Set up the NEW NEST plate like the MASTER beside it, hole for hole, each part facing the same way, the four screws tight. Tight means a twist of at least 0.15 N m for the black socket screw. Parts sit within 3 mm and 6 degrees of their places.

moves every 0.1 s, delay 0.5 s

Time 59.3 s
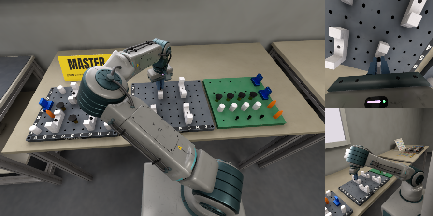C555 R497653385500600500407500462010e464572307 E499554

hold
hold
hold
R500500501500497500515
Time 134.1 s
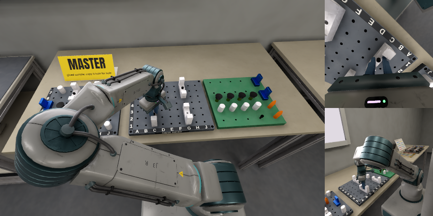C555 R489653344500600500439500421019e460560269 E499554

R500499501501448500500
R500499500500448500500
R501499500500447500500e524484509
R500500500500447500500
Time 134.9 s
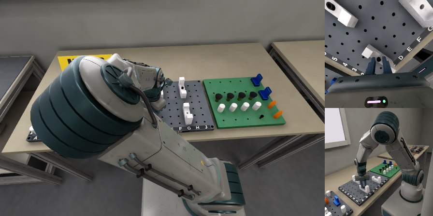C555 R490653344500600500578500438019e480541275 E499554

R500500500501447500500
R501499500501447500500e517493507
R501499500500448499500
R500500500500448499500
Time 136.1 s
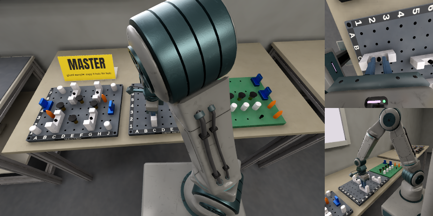C555 R489653344500600500492500600019e504530286 E499554

R500500499500534500500
R500500499500544500500e489502494
R500500499499550500500
R500500500499552500500
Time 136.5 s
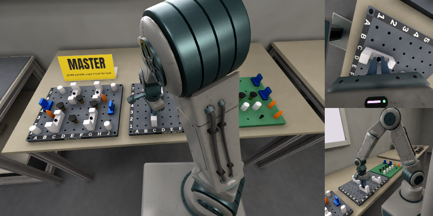C555 R489653344500600500446500584011e507529287 E499554

R500500500499552501500e485505493
R500500500500552500500
R500500500500553500500
R500500500500553500500
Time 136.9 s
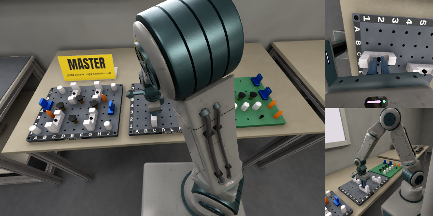C555 R490653344500600500496500600010e503530285 E499554

R500500500500553500500e480508491
R500500500499552500500
R500500500499552500500e476511491
R500500500500553500500
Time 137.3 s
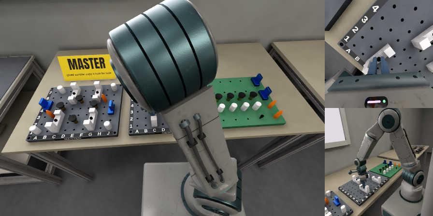C555 R490653344500600500567500574010e497532282 E499554

R500500500500553500500e475514489
R500500500500552500500
R501500500500552500500e474518490
R501500500500552500500
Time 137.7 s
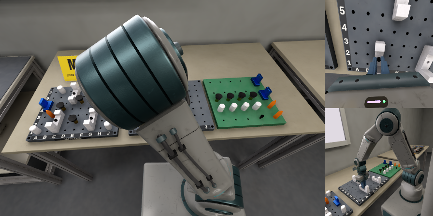C555 R490653344500600500600500506010e488536278 E499554

R501500500500552500500
R501500500500553500500e475522492
R501500499499553500500
R501500499499552500500e476525494
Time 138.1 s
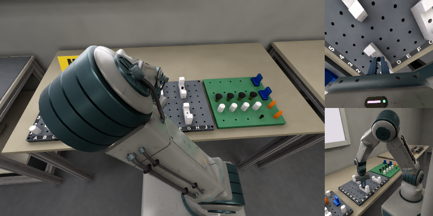C555 R489653344500600500581500442010e480540275 E499554

R501500499499552500500
R501500499499553499500
R501500499499553499500e480526496
R501500499499552500500
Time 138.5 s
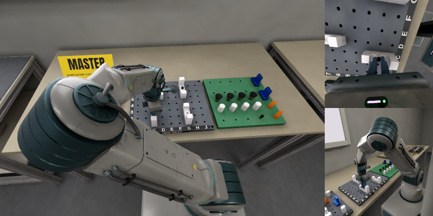C555 R489653344500600500517500401010e470549271 E499554

R501501499500551500500
R501501499499544500500e487520498
R501500499499534500500
R501500499499519500500
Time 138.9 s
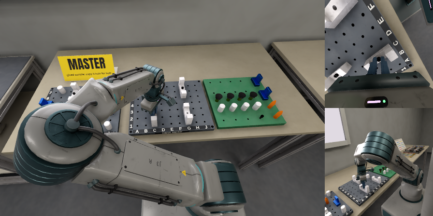C555 R489653344500600500443500418010e461559269 E499554

R501500499500507500500
hold
hold
R501500499499496499514
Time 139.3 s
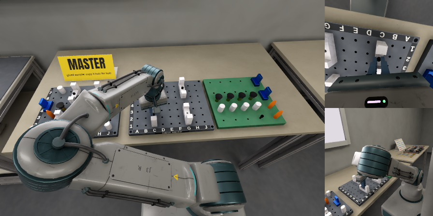C555 R489653344500600500403500476010e454568268 E499554

R500500499499491499509
R500500499500479500500
R500500500500466500500e508486501
R501500500500456500500
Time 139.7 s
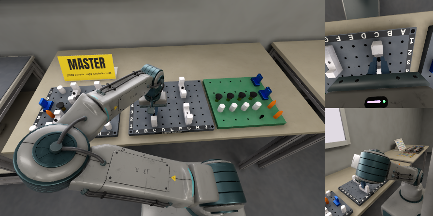C555 R490653344500600501400500494010e453570268 E499554

R500500500501450500500
R501500500501448500500e517477502
R500499500500447500500
R500500500500447500500e519478505
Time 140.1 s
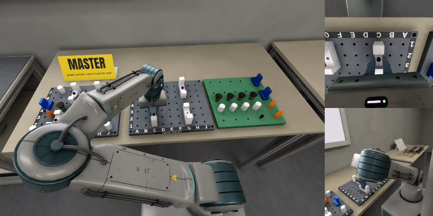C555 R490653344500600500402500479019e454568268 E499554

R500500500500448500500
R501500500500448500500
R500499501500447500500e523478507
R500499500501447500500
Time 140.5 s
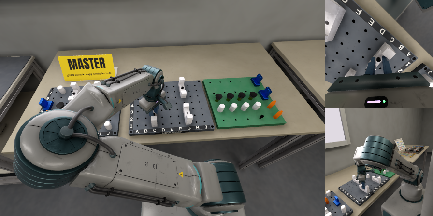C555 R489653344500600500439500421019e460560269 E499554

R500499500501448500500
R500500500500448500500e524481510
R501500501500448500500
R500500500500448500500e523485509
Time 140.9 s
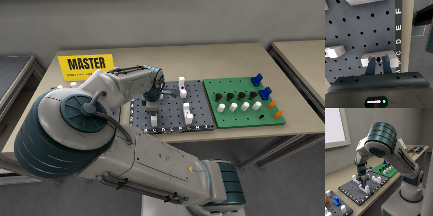C555 R490653344500600500512500401019e469550271 E499554

R500499500500448500500
R500499500501447500500
R500500500501447500500e521489509
R501500500500448500500
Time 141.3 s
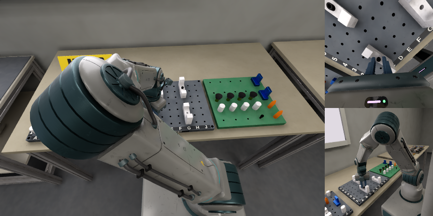C555 R489653344500600500578500438019e479541275 E499554

R500500500500448499500
R500500500500448500500
R500500500500447500500e515495506
R500499500501447500500
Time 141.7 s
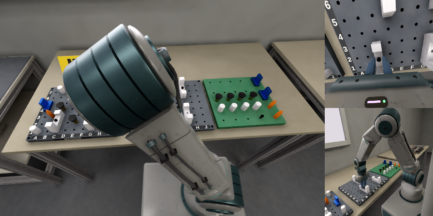C555 R490653344500600500598500520019e492534280 E499554

R500499500501448500500
R501500500500448500500
R500500500500449500500e509498506
R500500500500456500500
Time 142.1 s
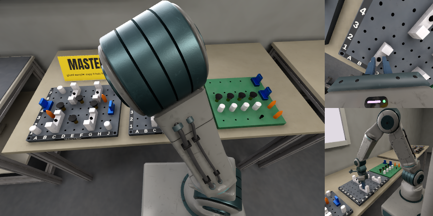C555 R489653344500600500564500577019e498532283 E499554

R500500499500467500481
hold
R500500500501501500500
R500500500500519500500
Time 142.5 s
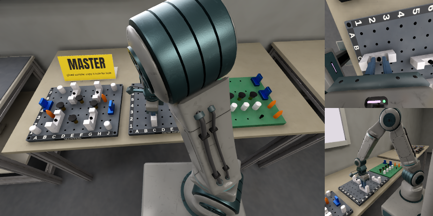C555 R489653344500600500492500600019e504530286 E499554

R500500500500534500500
R500500500500545500500
R500500500500550500500e486503493
R500500500499552500500
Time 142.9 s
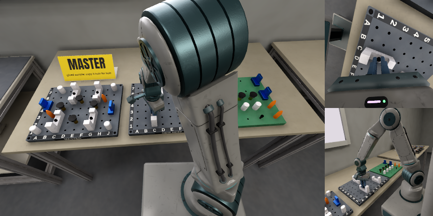C555 R489653344500600500447500585011e507529287 E499554

R500500500499552500500
R500500500500552500500e484505492
R500500500500553500500
R500500500500553500500e481507491
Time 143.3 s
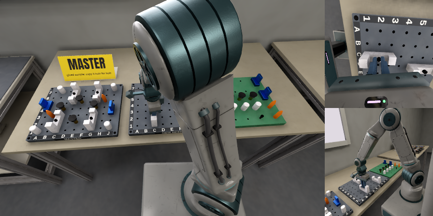C555 R489653344500600500497500600010e503530285 E499554

R500500500500552501500
R500500500500552501500e479510491
R500500500499553500500
R500500500499553500500
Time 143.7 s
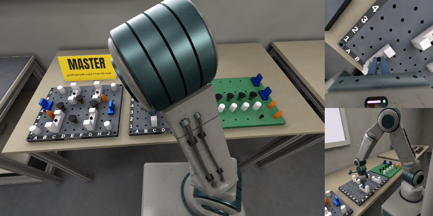C555 R489653344500600500560500580010e498532283 E499554

R500500500500552500500e476514490
R500500500500552500500
R501500500500552500500e474518490
R501500500500552500500
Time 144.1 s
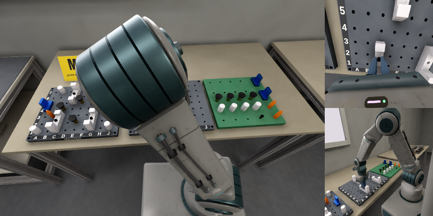C555 R489653344500600500599500516010e490535279 E499554

R501500500500553500500
R501500500499553500500e474523492
R501500499499552500500
R501500499500552500500
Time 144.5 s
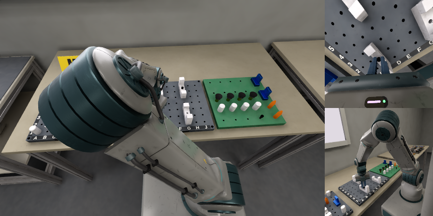C555 R490653344500600500581500442010e480541275 E499554

R501500499500553500500e478525494
R501500499499553499500
R501500499499552499500
R501501499499552500500
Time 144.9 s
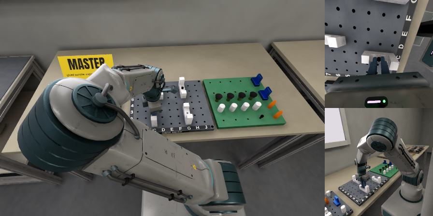C555 R489653344500600500517500401010e469549271 E499554

R501501499499551500500e483525498
R501501499499544500500
R501501499499534500500
R501501499500520500500
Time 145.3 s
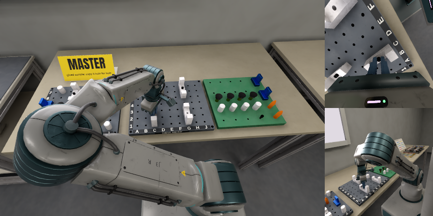C555 R490653344500600500436500424010e459562268 E499554

hold
hold
hold
R501500499499496499515
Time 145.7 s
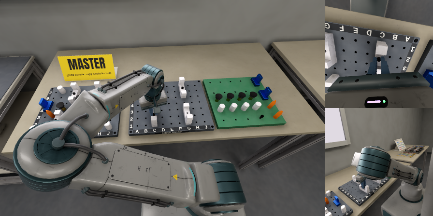C555 R490653344500600500403500476010e454569268 E499554

R501500499499491499509
R500501500500479500500
R500501500500466500500e508487501
R501500500500456500500
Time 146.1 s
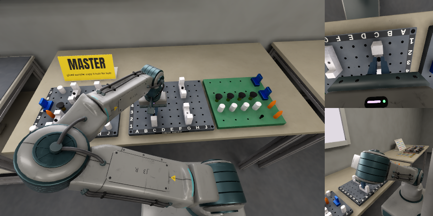C555 R489653344500600501400500494010e453571268 E499554

R500499500500450500500
R500499500501448500500e517477503
R500500500501447500500
R500500500500447500500e518478505
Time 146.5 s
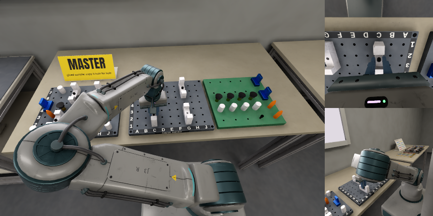C555 R490653344500600500402500479019e454569268 E499554

R501500500500448500500
R500500500500448500500
R500500500500447500500e522478507
R500499501501447500500
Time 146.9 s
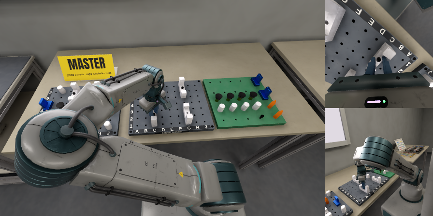C555 R489653344500600500439500421019e460560269 E499554

R500499500501448500500
R500499499500448500500e524482509
R501500500500448500500
R500500501500448500500
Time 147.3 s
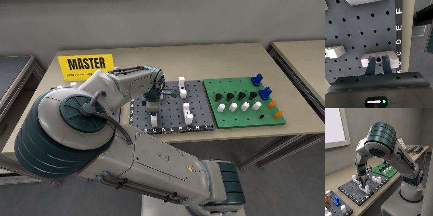C555 R490653344500600500512500401019e468550271 E499554

R500500500500447500500e523487509
R500500500501447500500
R500500500501448500500
R501499500500448500500e519491509
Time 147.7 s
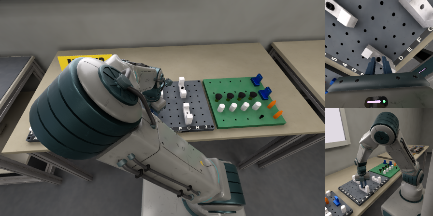C555 R489653344500600500578500438019e479542275 E499554

R500499500500448500500
R499500500500448500500
R500500500501448500500
R501500500501447500500e514495506
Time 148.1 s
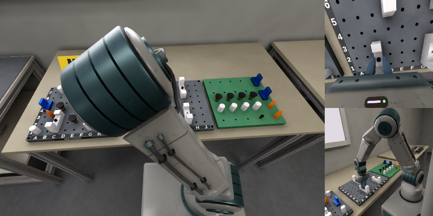C555 R490653344500600500599500511019e489535279 E499554

R500500500501447500500
R500500500500448499500
R501500500500449499500
R500499500500456500500
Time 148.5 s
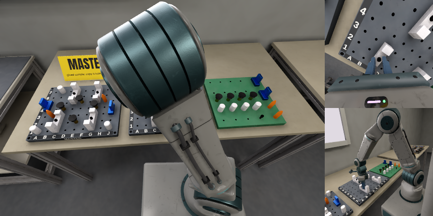C555 R489653344500600500556500583019e499531284 E499554

R500499500500467500481
R500500500
R500500500500501500500
R500500500500520501500e494501496
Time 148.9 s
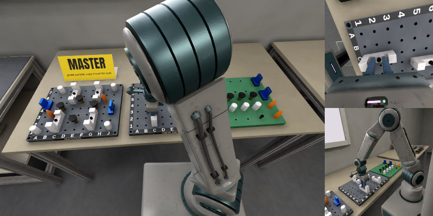C555 R489654344500600500482500598019e505530287 E499554

R500500499500534501500
R500500500500544500500
R500501500500550500500
R500501500500552500500e484504493
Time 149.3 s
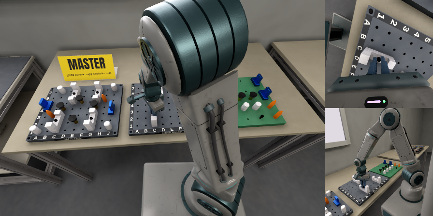C555 R489653344500600500447501585010e507529288 E499554

R500501500499552500500
R500501500499553500500
R500501500499553500500e482507492
R500501500500552500500
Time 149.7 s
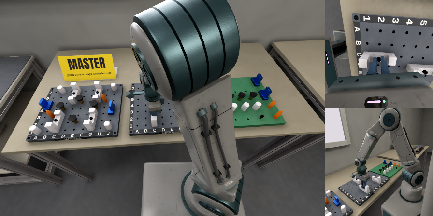C555 R489653344500600500487500599010e504530286 E499554

R500501500500552500500
R500501500499553500500e477510491
R500501500499553500500
R500501500500553500500e475514490
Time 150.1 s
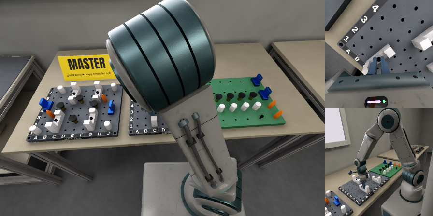C555 R489653344500600500567500574010e496532282 E499554

R501501500500552500500
R501501500500552500500e474517491
R501501500499553500500
R501501500499553500500e473521491
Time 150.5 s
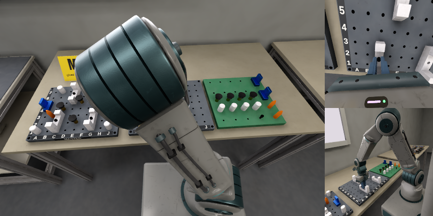C555 R489653344500600500599500515010e490535279 E499554

R501501500500552500500
R501501500500552500500
R501501500500553500500e475524493
R501501499499553499500
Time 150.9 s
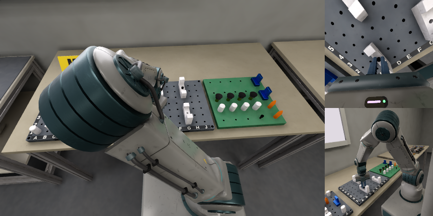C555 R490653344500600500581500442010e480541275 E499554

R501501499499552499500
R501501499499552500500e479525495
R501501499500553500500
R501501499499553500500
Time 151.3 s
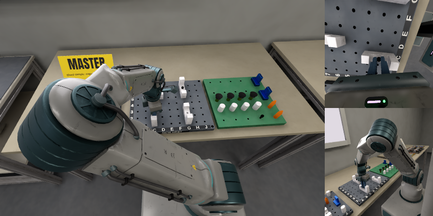C555 R490653344499600500518500402010e470549272 E499554

R501501499499551500500e484524499
R501501499499544499500
R501501499499534499500
R501501499499519500500
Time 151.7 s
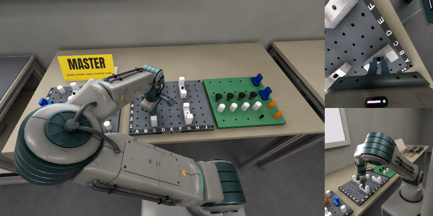C555 R489653344500600500436500423010e458562268 E499554

R501501499500507500500
hold
hold
R501501499499496500515
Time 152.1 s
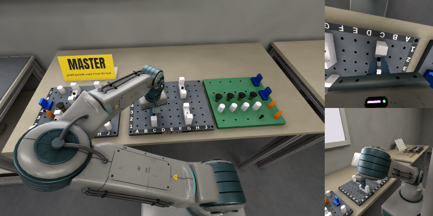C555 R490653344500600500402500482010e453570268 E499554

R501501499499490500509
R500501500500478500500
R500500500500466500500e508487500
R500499500501455500500
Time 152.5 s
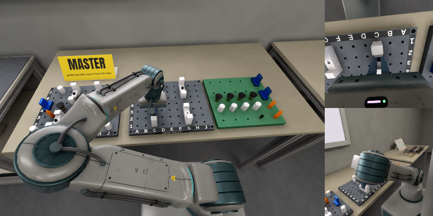C555 R489653344500600501400500494010e452571268 E499554

R501499500501449500500
R500500500500446500500e516477504
R500500500500446500500
R500500500500446500500
